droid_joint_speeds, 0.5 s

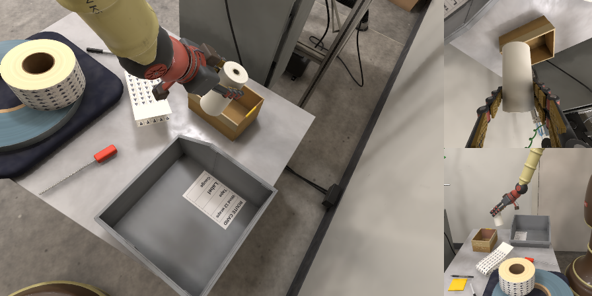R joints -2 50 39 68 32 -25 -4, 822 -37 703, 69 -20 -70, 41 90 15, 61. Torso joints 228. Camera 407 -223 1200, 45 18 -87, 55 -83 11

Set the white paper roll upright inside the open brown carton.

[-0.09, 0.52, -0.14, -0.51, -0.18, -0.40, -0.21, 0.63, 0.000]
